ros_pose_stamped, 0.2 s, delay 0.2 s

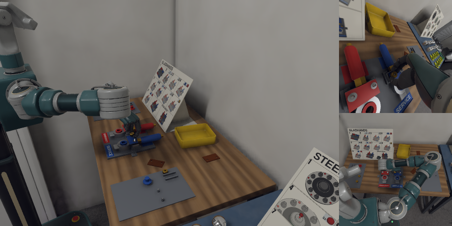R 427 -210 940, -1 0 -100, 45 -89 0, 19, tips 15 29 124, 24 61 124, 6 65 125, -10 43 56, -22 42 51. Base. Camera 51 -1087 1530, 49 74 -46, 83 -56 -1
pose: {position: {x: 0.4269, y: -0.2102, z: 0.9404}, orientation: {x: 0.973, y: 0.233, z: -0.003, w: 0.001}}
gripper: {position: 0.0188}
thumb: {thumb_x: 0.0154, thumb_y: 0.0293, thumb_z: 0.1242}
index: {index_x: 0.0238, index_y: 0.0614, index_z: 0.1244}
middle: {middle_x: 0.0056, middle_y: 0.0647, middle_z: 0.1254}
ring: {ring_x: -0.0103, ring_y: 0.0433, ring_z: 0.0559}
little: {little_x: -0.0220, little_y: 0.0417, little_z: 0.0507}
base: {forward: 0.0000, left: 0.0000, turn_left: 0.000}

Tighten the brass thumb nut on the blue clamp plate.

pose: {position: {x: 0.4268, y: -0.2112, z: 0.9403}, orientation: {x: 0.768, y: 0.641, z: -0.004, w: 0.002}}
gripper: {position: 0.0196}
thumb: {thumb_x: 0.0144, thumb_y: 0.0287, thumb_z: 0.1232}
index: {index_x: 0.0239, index_y: 0.0615, index_z: 0.1244}
middle: {middle_x: 0.0056, middle_y: 0.0650, middle_z: 0.1255}
ring: {ring_x: -0.0104, ring_y: 0.0436, ring_z: 0.0557}
little: {little_x: -0.0214, little_y: 0.0413, little_z: 0.0514}
base: {forward: 0.0001, left: 0.0000, turn_left: 0.000}
